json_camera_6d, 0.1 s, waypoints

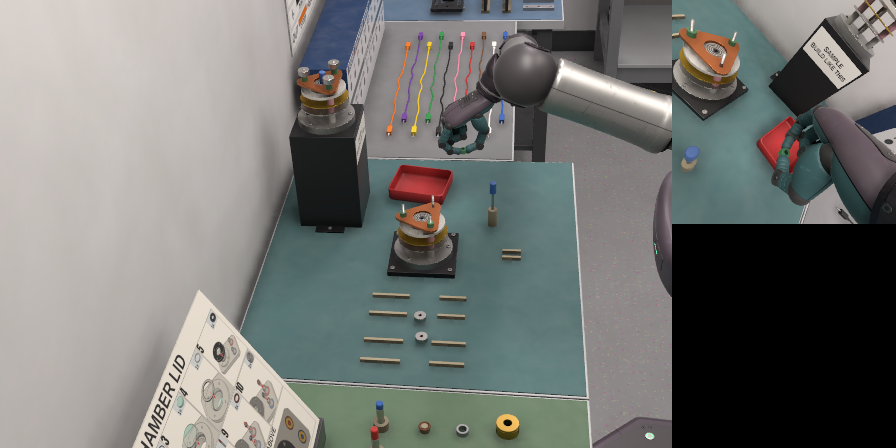R 258 -143 1933, 8 80 60, -99 11 -1, 2, tips 18 34 106, 19 57 107, 7 45 62, -10 42 56, -22 42 50. Base. Camera 1180, -8 -80 -60
{"arm": {"position": [0.258, -0.143, 1.933], "rotation": [0.071, 0.594, -0.801, -0.994, 0.106, -0.009], "gripper": 0.002, "thumb": [0.018, 0.034, 0.106], "index": [0.019, 0.057, 0.107], "middle": [0.007, 0.045, 0.062], "ring": [-0.010, 0.042, 0.056], "little": [-0.022, 0.042, 0.050]}, "base": [0.000, 0.000, 0.000]}

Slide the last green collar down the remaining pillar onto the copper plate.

{"arm": {"position": [0.236, -0.132, 1.895], "rotation": [0.051, 0.597, -0.800, -0.996, 0.094, 0.007], "gripper": 0.000, "thumb": [0.018, 0.038, 0.104], "index": [0.020, 0.053, 0.105], "middle": [0.007, 0.045, 0.062], "ring": [-0.010, 0.042, 0.056], "little": [-0.022, 0.042, 0.050]}, "base": [0.000, 0.000, 0.000]}
